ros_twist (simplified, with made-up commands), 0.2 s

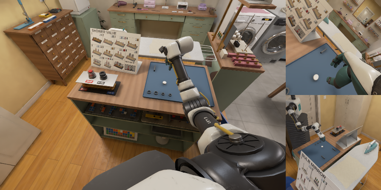R 575 -467 167, 0 0 -100, 94 -34 0, 39, tips 15 19 125, 23 73 126, 6 74 125, -10 40 66, -21 39 60. Base. Head -25 50. Camera 66 -38 643, 57 -27 -77, -42 -91 0

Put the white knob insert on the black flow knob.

twist: {linear: {x: -0.029, y: 0.032, z: -0.150}, angular: {x: 0.00, y: 0.00, z: 0.00}}
gripper: {position: 0.044}
thumb: {thumb_x: 0.000, thumb_y: 0.000, thumb_z: 0.000}
index: {index_x: 0.000, index_y: 0.000, index_z: 0.000}
middle: {middle_x: 0.000, middle_y: 0.000, middle_z: 0.000}
ring: {ring_x: 0.000, ring_y: 0.000, ring_z: 0.000}
little: {little_x: 0.000, little_y: 0.000, little_z: 0.000}
cmd_vel: {linear: {x: 0.000, y: 0.000}, angular: {z: 0.00}}
head: {pan: 0.00, tilt: 0.00}
